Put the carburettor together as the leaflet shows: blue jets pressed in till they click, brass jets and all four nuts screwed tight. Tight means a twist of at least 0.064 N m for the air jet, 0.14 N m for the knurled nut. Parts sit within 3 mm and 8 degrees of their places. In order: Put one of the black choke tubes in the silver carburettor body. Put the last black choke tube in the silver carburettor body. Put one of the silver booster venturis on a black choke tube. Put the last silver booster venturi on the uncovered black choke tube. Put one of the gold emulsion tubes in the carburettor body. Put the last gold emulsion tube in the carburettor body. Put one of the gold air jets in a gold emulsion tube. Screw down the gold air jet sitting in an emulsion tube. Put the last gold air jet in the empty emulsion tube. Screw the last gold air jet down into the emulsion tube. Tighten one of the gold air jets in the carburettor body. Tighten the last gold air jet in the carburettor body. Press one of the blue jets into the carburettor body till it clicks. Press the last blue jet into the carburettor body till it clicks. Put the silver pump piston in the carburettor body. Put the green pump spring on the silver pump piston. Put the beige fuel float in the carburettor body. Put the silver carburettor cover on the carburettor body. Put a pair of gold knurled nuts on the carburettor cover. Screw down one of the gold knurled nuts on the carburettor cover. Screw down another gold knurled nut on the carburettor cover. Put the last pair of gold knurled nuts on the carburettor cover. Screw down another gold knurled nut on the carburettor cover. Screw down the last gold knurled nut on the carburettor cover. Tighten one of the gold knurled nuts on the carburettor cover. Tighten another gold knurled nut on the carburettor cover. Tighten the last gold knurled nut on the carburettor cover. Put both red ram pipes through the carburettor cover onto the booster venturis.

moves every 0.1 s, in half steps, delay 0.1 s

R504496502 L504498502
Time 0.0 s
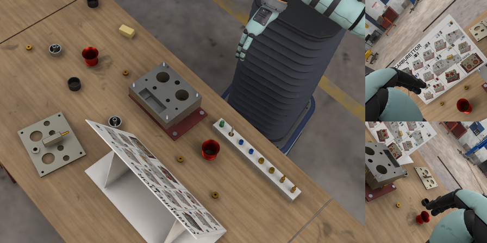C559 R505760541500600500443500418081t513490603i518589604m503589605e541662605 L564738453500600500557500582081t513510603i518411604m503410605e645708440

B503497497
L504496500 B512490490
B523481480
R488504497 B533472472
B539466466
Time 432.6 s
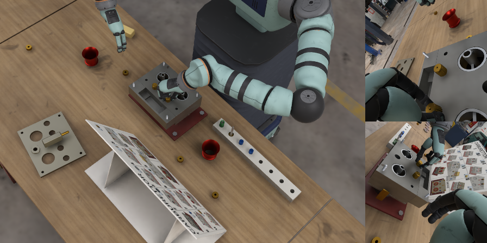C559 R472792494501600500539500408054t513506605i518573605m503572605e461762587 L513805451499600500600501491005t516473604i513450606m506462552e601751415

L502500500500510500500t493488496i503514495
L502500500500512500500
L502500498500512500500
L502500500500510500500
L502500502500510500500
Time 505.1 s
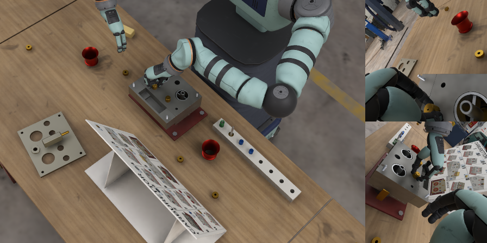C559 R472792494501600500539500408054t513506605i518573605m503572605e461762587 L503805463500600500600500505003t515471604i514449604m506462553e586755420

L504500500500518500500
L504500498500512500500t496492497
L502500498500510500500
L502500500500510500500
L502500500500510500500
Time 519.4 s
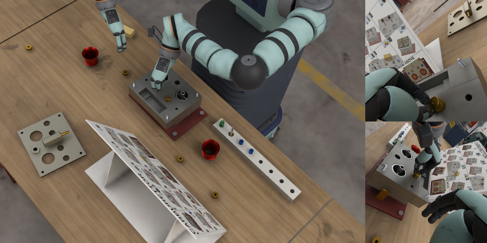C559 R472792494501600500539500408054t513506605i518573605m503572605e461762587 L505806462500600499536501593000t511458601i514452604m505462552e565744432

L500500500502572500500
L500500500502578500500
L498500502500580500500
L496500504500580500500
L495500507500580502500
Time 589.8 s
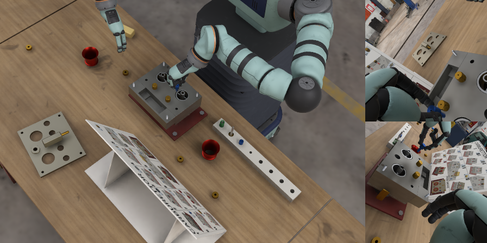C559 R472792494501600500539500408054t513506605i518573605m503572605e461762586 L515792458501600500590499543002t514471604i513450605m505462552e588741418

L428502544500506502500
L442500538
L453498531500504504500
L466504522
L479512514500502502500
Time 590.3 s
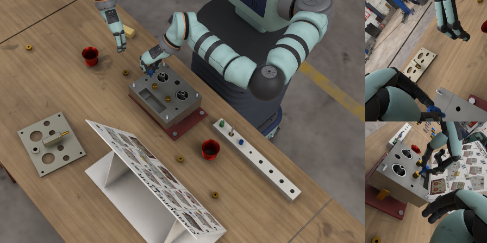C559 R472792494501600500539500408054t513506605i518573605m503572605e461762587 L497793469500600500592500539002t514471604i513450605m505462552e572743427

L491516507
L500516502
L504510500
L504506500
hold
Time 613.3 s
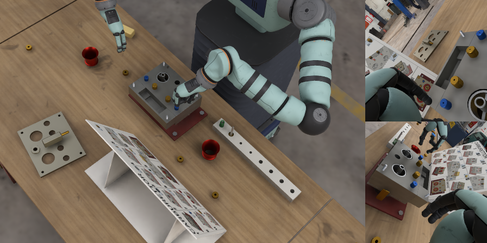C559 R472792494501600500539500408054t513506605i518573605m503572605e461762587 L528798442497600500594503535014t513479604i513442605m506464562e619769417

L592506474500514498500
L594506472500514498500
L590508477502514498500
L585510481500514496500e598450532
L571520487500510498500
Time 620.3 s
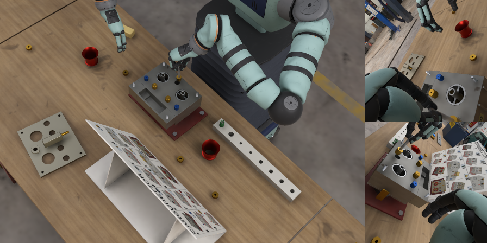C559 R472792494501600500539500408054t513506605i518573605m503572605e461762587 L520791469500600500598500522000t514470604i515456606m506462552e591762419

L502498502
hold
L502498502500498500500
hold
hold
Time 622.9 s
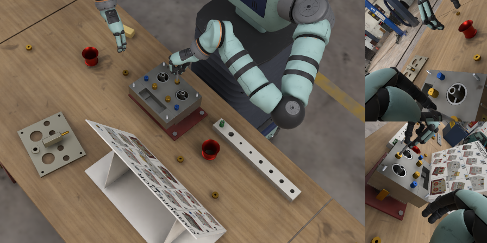C559 R472792494501600500539500408054t513506605i518573605m503572605e461762587 L519794468493600499597507523000t514470604i514455606m506462553e594767419

L502506500i501505498
L502506500t500496499m500501502
L502508502
L502510504
L502510502
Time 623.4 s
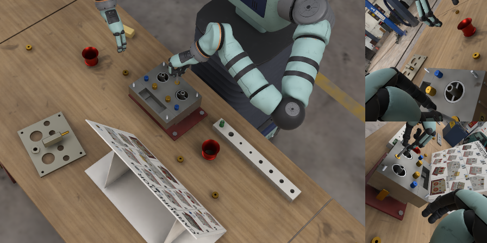C559 R472792494501600500539500408054t513506605i518573605m503572605e461762587 L519797468493600499597507523000t514471605i514455606m506463556e595769420

L502508502
L502506502
L502508500
L502508500
L504508502
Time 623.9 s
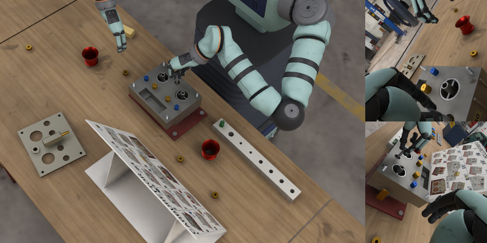C559 R472792494501600500539500408054t513506605i518573605m503572605e461762587 L519800468493600499597507523000t514471605i514455606m506463556e595772420

L504508502
L504508500
L502508500
L502508502
L502508502
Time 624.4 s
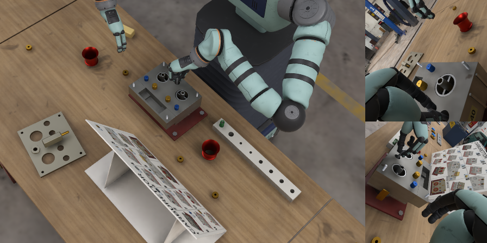C559 R472792494501600500539500408054t513506605i518573605m503572605e461762587 L520803468493600499597507523000t514471605i514455606m506463556e596774421

L502506500
L502504500t499496499m500500501
L502502502
hold
hold
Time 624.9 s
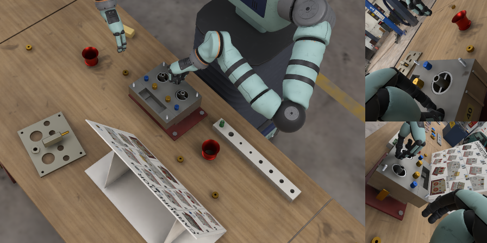C559 R472792494501600500539500408054t513506605i518573605m503572605e461762587 L520805468493600499597507523000t514471605i514455605m506464557e597775421

Lt499494498
Li501506498m500500499
Lt500497499i501503499
Lt500501500i500501500m500500501
Li500499500m500500501
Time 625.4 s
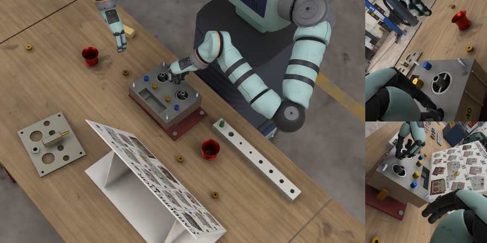C559 R472792494501600500539500408054t513506605i518573605m503572605e461762587 L520805468493600499597507523000t513470604i514455606m506463556e597775421

Lt500502500i499498500
Lt501503500i500498499
Lt500504500i499497499
Lt500510500i499490500m500500502
Lt499515500i499487500
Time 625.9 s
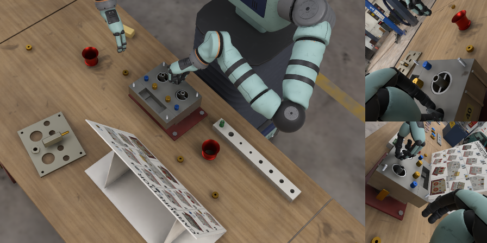C559 R472792494501600500539500408054t513506605i518573605m503572605e461762587 L520805468493600499597507523003t514473604i514452605m506463557e597775421

Lt499515500m500499503
Lt499512500i500494500m500500502
Lt500508500
Lt500505500m500500502
Lt500503500
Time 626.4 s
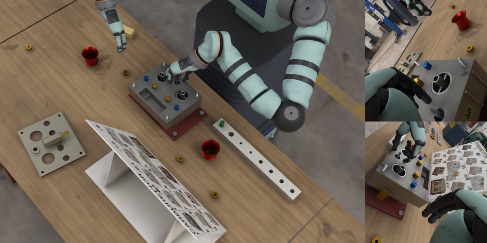C559 R472792494501600500539500408054t513506605i518573605m503572605e461762587 L520805468493600499597507523024t513488604i513440605m506463561e597775421

Lt500501500
hold
Lt500499501
Lt500498501
Lt500497501
Lt500496500
L502500500t500496500
L502496500500500500500t500495500
L502488498500500498500t500495500
L502474498502500496500t500496500
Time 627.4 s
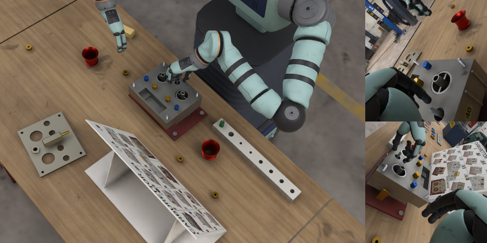C559 R472792494501600500539500408054t513506605i518573605m503572605e461762586 L520804468494600499597506523020t513484605i513440605m506463562e596774421

L504464498503500492500
L515466492501502492500
L532476481
L549486469500502498500
L568494457
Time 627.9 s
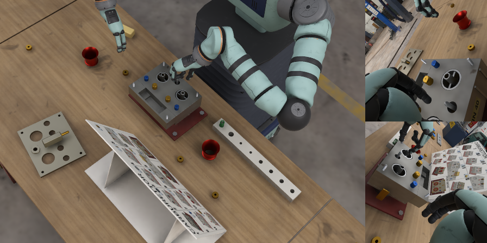C559 R472792494501600500539500408054t513506605i518573605m503572605e461762587 L526798463499600500598501521018t513482605i513440605m506463562e602767417

L577500448500504500500e614492490
L580502441e629488499
L580502441500504500500e629472507
L581502445e624458515
L571512452500502498500
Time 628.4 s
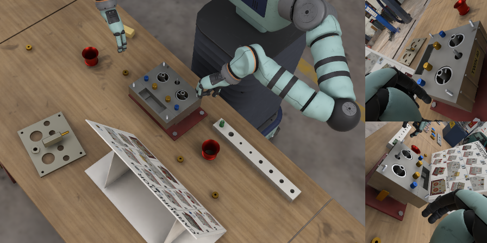C559 R472792494501600500539500408054t513506605i518573605m503572605e461762587 L547798448498600500598502518018t513482605i513440605m506463562e636760417

L558530460500502498500
L541548472
L523560488
L512560497
L504550500
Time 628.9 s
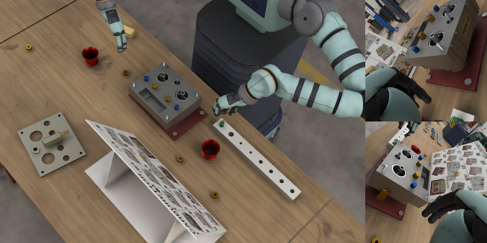C559 R472792494501600500539500408054t513506605i518573605m503572605e461762586 L557812441499600500599501517018t513482605i513440605m506463562e650760422

L500540502500500500500
L503532506
L502524504
L500520504
L500516504
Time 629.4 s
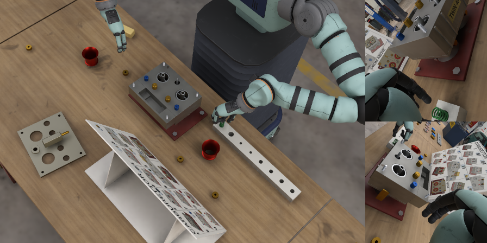C559 R472792494501600500539500408054t513506605i518573605m503572605e461762586 L557821442499600500599501517018t513482605i513440605m506463562e650767424

L500510502
hold
hold
L502498502
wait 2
Lt500495500i500504500
L502496500
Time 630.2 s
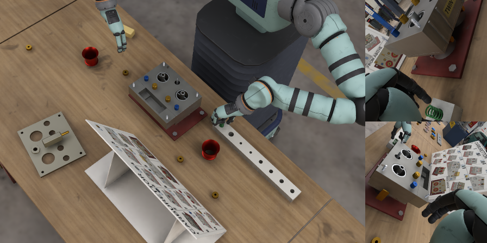C559 R472792494501600500539500408054t513506605i518573605m503572605e461762586 L557823442499600500599501517017t513481605i513440605m506463562e650769424

Lt500495500i500504500
Lt500495500i500505500
Lt500495500
Lt500495500i500505500
Lt500495500i500505500
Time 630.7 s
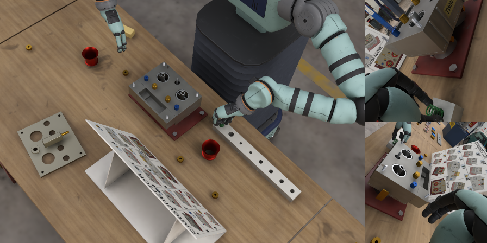C559 R472792494501600500539500408054t513506605i518573605m503572605e461762586 L557823441499600500599501517006t513473605i513447605m506463562e650768424

Lt499495500i500505500
Lt500497499i500502499
Lt501493498i501506498m500500499
Lt501491497i501508497m500500497
hold
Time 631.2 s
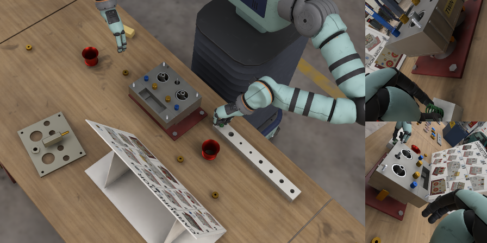C559 R472792494501600500539500408054t513506605i518573605m503572605e461762586 L557823441499600500599501517003t513471605i513449605m506463561e650768424

Lt501491497i502509497m500500497
Lm500500497
hold
Lm500500497
hold
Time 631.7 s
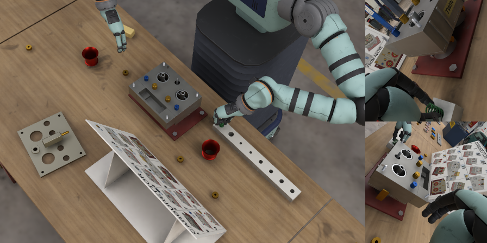C559 R472792494501600500539500408054t513506605i518573605m503572605e461762586 L557823441499600500599501517003t513471604i514449605m506463556e650768424

hold
Lm500500498
hold
hold
Lm500499498
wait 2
L500492502
L502484502
L502476502
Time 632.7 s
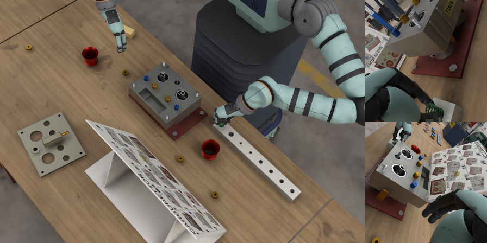C559 R472792494501600500539500408054t513506605i518573605m503572605e461762586 L557822442499600500598501517003t513471604i514449605m506462552e650767424

L500474502
L500474502
L502472502
L502462502
L500452500
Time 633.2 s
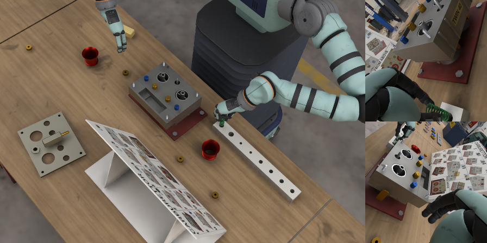C559 R472792494501600500539500408054t513506605i518573605m503572605e461762586 L557815442499600500598501517003t513471604i514449605m506462552e650761423

L498444502
L495440507
L480442518
L463444530e441518478
L452444537e423524474
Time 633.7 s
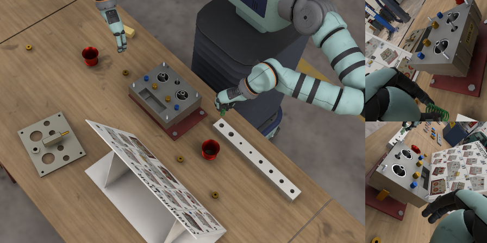C559 R472792494501600500539500408054t513506605i518573605m503572605e461762586 L554800444499600500598501517003t513471604i514449605m506462552e644756419

L448448540e409514473
L442462546500498500500t502491498i500508498e397514478
L437478549e388518485
L433486549500498500500
L433494549500496502500
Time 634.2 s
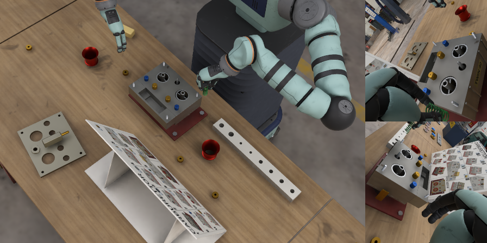C559 R472792494501600500539500408054t513506605i518573605m503572605e461762586 L538791456500600500598500518003t514471605i513449606m506462552e615760414

L438492545500496502500
L450494539500496502500
L461494532
L470494523500498502500
L482496516
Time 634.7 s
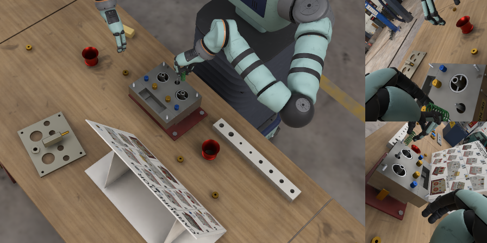C559 R472792494501600500539500408054t513506605i518573605m503572605e461762587 L523790466500600500598500522003t514470605i513448606m506462552e594760418

L491500511
L497502506t500493497i502510497
L500502502
hold
hold
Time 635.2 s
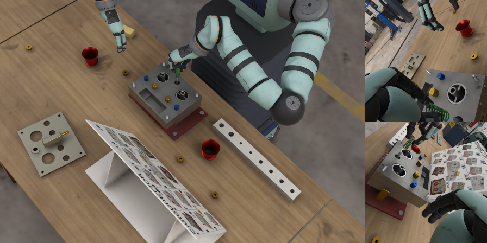C559 R472792494501600500539500408054t513506605i518573605m503572605e461762587 L520791468499600500598501522003t514471604i513449606m506462552e592761418

hold
hold
hold
L504498500
hold
hold
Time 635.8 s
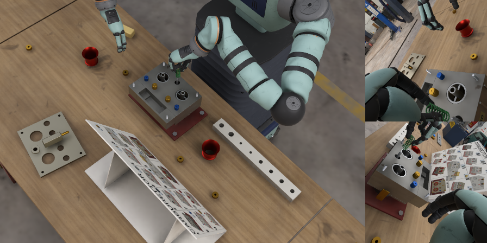C559 R472792494501600500539500408054t513506605i518573605m503572605e461762587 L520791468499600500598501522003t514471604i514449606m506462552e592761418

hold
L502500502
L502502502
L502504502
L502506502
L502508502
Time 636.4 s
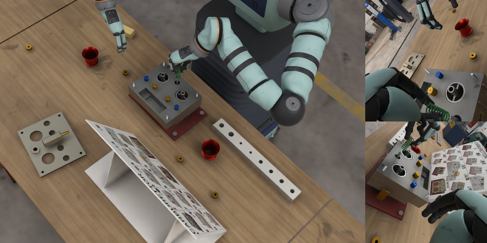C559 R472792494501600500539500408054t513506605i518573605m503572605e461762587 L520793468499600500598501522003t514471604i514449606m506462552e593762418

L502508502
L504508502
L504508502
L502508502
L502508500
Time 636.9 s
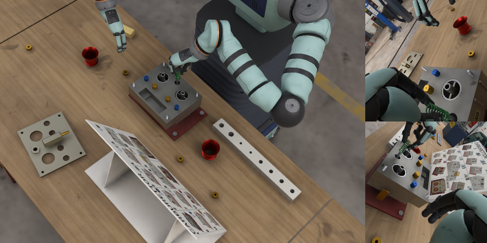C559 R472792494501600500539500408054t513506605i518573605m503572605e461762587 L521796468499600500598501522003t514471604i514449606m506462552e593765419

L500510500
L500510500
L502508502
L504504502e500514504
L504502502
